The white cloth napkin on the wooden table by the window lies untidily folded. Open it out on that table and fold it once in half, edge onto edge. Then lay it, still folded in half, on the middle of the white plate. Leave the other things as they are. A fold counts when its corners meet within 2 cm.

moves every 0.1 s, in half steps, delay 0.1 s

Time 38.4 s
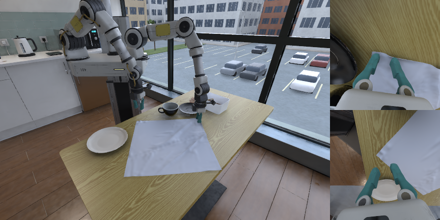C530 R461612446500600500588500452023e420493454 L549636449500600500504500400024e525513472

hold
hold
hold
hold
L498502502
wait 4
L498504502
hold
hold
L498502502
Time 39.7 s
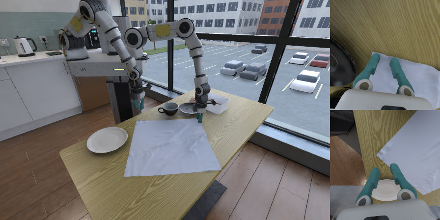C530 R461612446500600500588500452023e420493454 L550636449500600500504500400024e525514473

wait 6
L498504502
hold
hold
L498502502
hold
hold
L502482498
L504458490
L505434466
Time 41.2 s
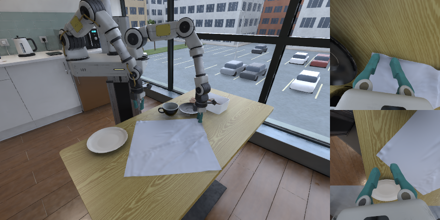C530 R461612446500600500588500452023e420493454 L550633448500600500504500400024e525511473

L499422446500500500497
L498424436
L496434442
L497460464
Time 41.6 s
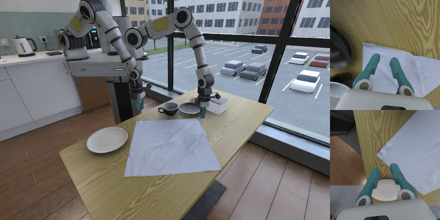C530 R461612446500600500588500452023e420493454 L550619437500600500504500400021e521501470

hold
L498496498
hold
hold
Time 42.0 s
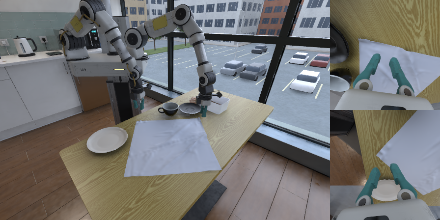C530 R461612446500600500588500452023e420493454 L550617435500600500504500400021e521500469

hold
hold
R496502482500518500500 L496500492
R495504458500540500500 L492500482
R492508428500566500500 L487502468502498500500
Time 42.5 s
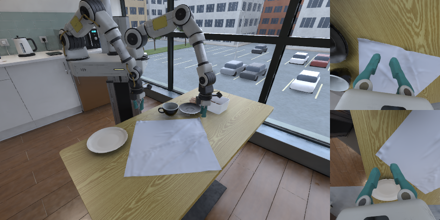C530 R461612442500600500581500442023e420494453 L550617433500600500504500400021e521501468

R492510408500586498500 L483502458
R491512398500594498500e491534466 L481502453500498500500
R491514400500592498500e491538466 L481504451
R493524404500578500500e493552466 L489512448500498498500
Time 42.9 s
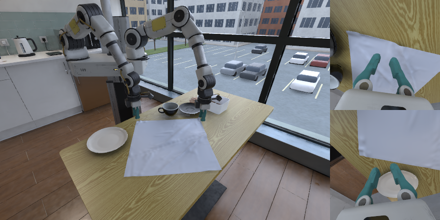C530 R459614426500600500540500408023e419498449 L547618425500600500505500400021e520502464

R496536408498558500500 L498522442
R500550418498532500500 L510536436
R502560428 L516546436
R501568452 L511556454
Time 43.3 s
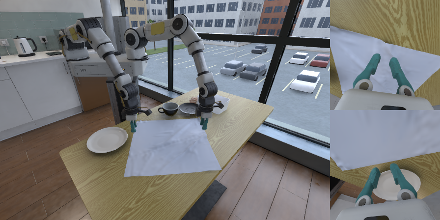C530 R459624406499600501506501400023e418515441 L548625411500600501506501400021e518514454

R501566476 L505560476
R500554494 L500550494
R498540502 L500538502
R498522504 L500520502
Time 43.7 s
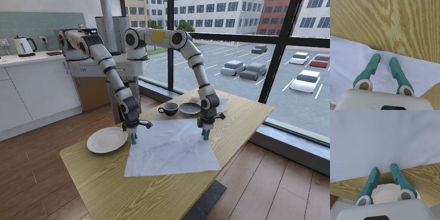C530 R459636402499600500506500400023e417528440 L549636408500600501506501400021e517526451

hold
hold
R500504504500500500490 L498502502500500500492
R502504504 L496504502
R504504504500500500490 L494504502500500500490
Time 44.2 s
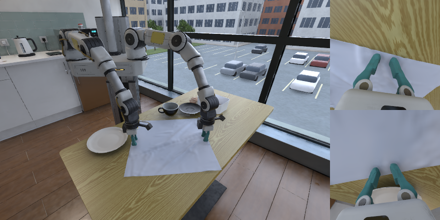C530 R459636402500600500506500400023e418529440 L549636408500600500506500400020e517527451

R506504504 L492504502
R506504504500498500490 L490504502
R504504504500498500493 L490502502500500502494
R504504504500498498494 L490502502500500502495
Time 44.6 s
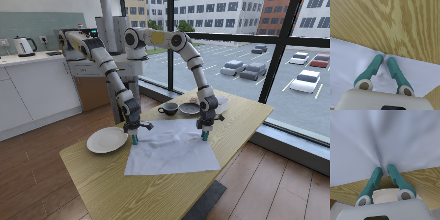C530 R461637403500600500506500400003e418531440 L548637408500600500506500400002e517527451

hold
R500502502500500500500 L496502502
hold
hold
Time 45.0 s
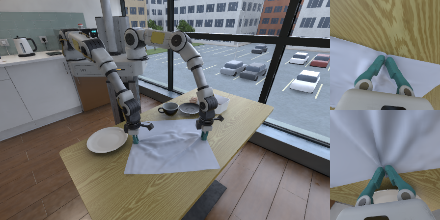C530 R461637403500600500506500400002e418531440 L548637408500600500506500400002e517526451

hold
hold
hold
R498498502 L498498502
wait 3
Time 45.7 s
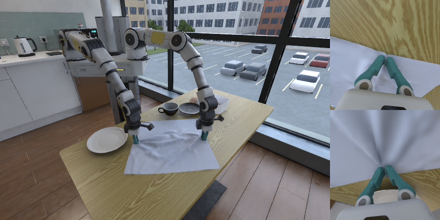C530 R461637402500600500506500400001e418531441 L548637408500600500506500400002e517526451

hold
hold
hold
R498498502
R498498502500500500506 L498498502500500500506
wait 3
R498498502500500500495 L498498502500500500495
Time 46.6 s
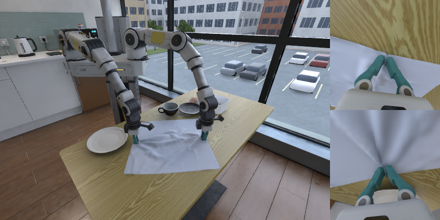C530 R461637403500600500506500400003e418531441 L548637408500600500506500400005e517526451

hold
hold
hold
hold
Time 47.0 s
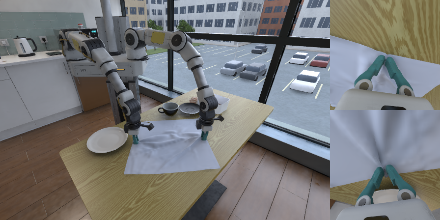C530 R461637403500600500506500400001e418531441 L548637408500600501506501400001e517526451

hold
hold
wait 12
R496482502498500498500 L496482502498500498500
R492462500496500496500 L494464500496500496500
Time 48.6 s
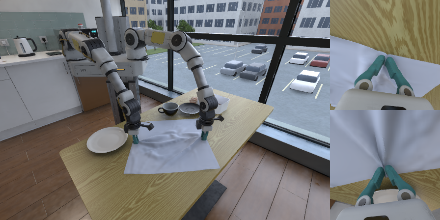C530 R461636403500600500506500400001e418529440 L547636408500600500506500400001e517525451

R488436498494500494500 L492436498494500494500
R486418496492500492500 L492416496492500492500
R488406486492500492500 L496404486492500492500
R495400474492500492500 L501400474492500492500
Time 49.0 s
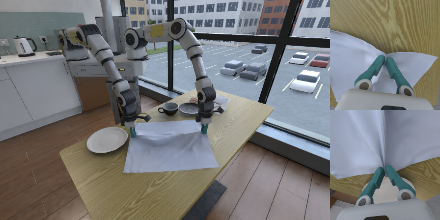C530 R459621401506600495506494400001e416512440 L547621406506600495506495400001e516509452

R503396460490500492500 L507396460490500492500
R511396452488500492500 L511396452488500492500
R513396448488500492500 L513394450488500492500
R513396448488500492500 L513394448488500490500
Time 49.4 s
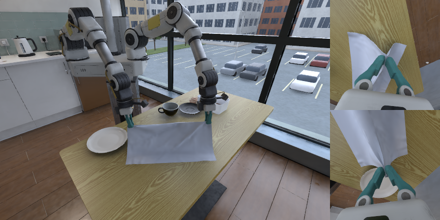C530 R461601392511599487506487401001e412499441 L549601398512599488505487401001e512497454

R512398442486500490500 L512398442486498488500
R512406436484500488500 L512408434484498488500
R514422422480498485500 L514422424480500485500
R512444420478500485500 L514442424478500485500
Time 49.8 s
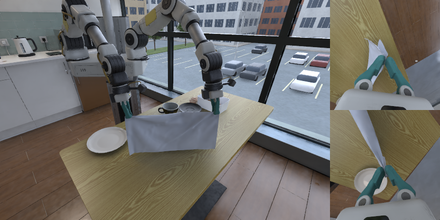C530 R464583379520595477504476403001e408493441 L552583384520595478505477403001e508490453

R509484452486500490500 L507482454486500490500
R502522496 L502522498
R497552546504498502500e506508500 L499552546504500502500
R494562578510498506500 L496562580512500506500
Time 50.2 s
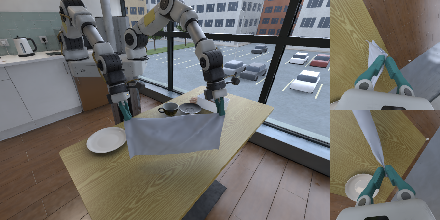C530 R465583374523593472503471404001e408495440 L553584380524593473503471404001e507491451

R493560598516500508500 L491558598516500508500
R491556606516500510500 L489554606516500510500
R491556604516500510500 L489556604516498510500
R491562602516500510500 L491562602516498510500
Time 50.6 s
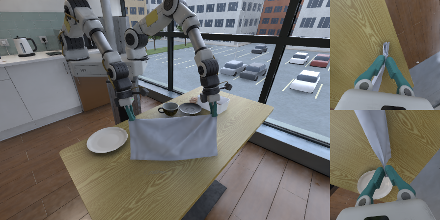C530 R464597395517597482505481402001e412494444 L552597401518597483505482402001e511491457

R491568598516500512500 L491566598514500512500
R491570596514500512500 L491568596514500512500
R492570592512500510500 L492570590512500512500
R492570586512500510500 L492570584512500510500
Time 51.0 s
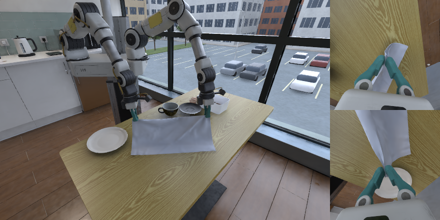C530 R463611414509599492506491401001e418498448 L550611420510599492507492401001e516497461

R492572572510500508500 L494570574508500508500
R494574562508500508500 L494572564506500508500
R494576558506500506500 L494576558506500508500
R494572556504500506500e522556509 L497572554506500506500
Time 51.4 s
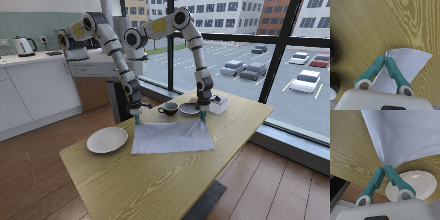C530 R462626427503600498507497400001e425508451 L550626433503600497507497400001e521507465

R495560546504498504500e518550508 L495558548504500504500
R495542534504500504521e512536508 L495542534502500502520
R497520520502500502500 L498520518
R498508508 L498506508
